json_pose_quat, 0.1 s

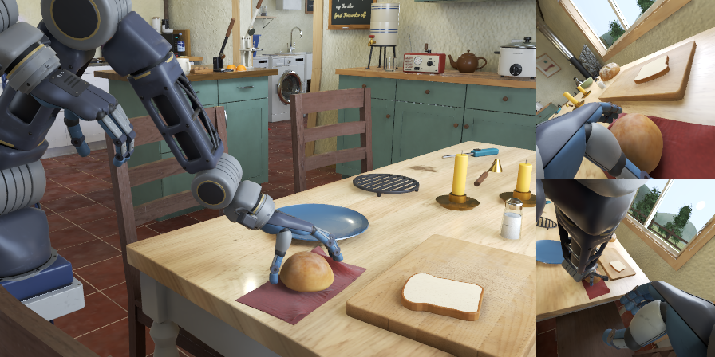R 500 188 271, -20 28 -94, 82 57 0, 44, tips 12 11 105, 18 68 106, 3 68 105, -11 68 102. L 596 487 29, 31 6 -95, -39 -90 -18, 81, tips 13 20 98, 18 -99 99, 4 -99 100, -11 -100 96. Camera 1144 -126 423, -70 66 -27, 69 72 0
{"right": {"position": [0.500, 0.188, 0.271], "rotation": [0.155, -0.455, -0.874, -0.079], "gripper": 0.044, "thumb": [0.012, 0.011, 0.105], "index": [0.018, 0.068, 0.106], "middle": [0.003, 0.068, 0.105], "ring": [-0.011, 0.068, 0.102]}, "left": {"position": [0.596, 0.487, 0.029], "rotation": [0.063, -0.964, 0.213, -0.146], "gripper": 0.081, "thumb": [0.013, 0.020, 0.098], "index": [0.018, -0.099, 0.099], "middle": [0.004, -0.099, 0.100], "ring": [-0.011, -0.100, 0.096]}}

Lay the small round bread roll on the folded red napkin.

{"left": {"position": [0.594, 0.489, 0.057], "thumb": [0.010, 0.022, 0.096], "index": [0.018, -0.101, 0.097], "middle": [0.004, -0.102, 0.098], "ring": [-0.011, -0.102, 0.095]}}
